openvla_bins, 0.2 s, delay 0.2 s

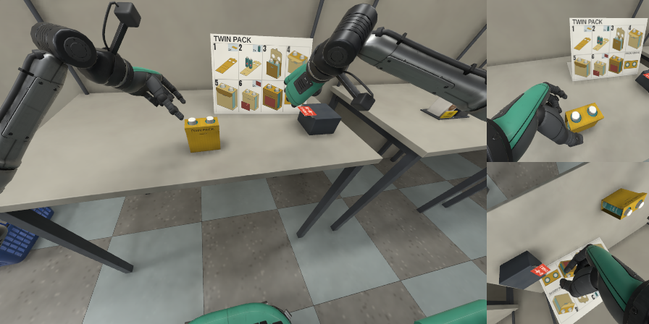R 186 -193 472, 48 -28 83, -74 39 55, 4, tips 15 33 124, 16 61 125, 6 43 74, -10 40 66, -21 39 60. L -172 -151 443, 55 53 65, 21 66 -72, 57, tips 15 2 124, 15 -96 125, 6 -44 74, -10 -41 65, -22 -39 60. Base. Head -12 32. Camera 375, 5 -70 -72

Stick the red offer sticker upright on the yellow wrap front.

143 128 134 122 125 99 13 128 128 128 128 128 128 128 128 128 128 128 128 128 128 128 137 126 130 119 108 149 152 128 128 128 128 128 128 128 128 128 128 128 128 128 128 128 128 128 128 128 128
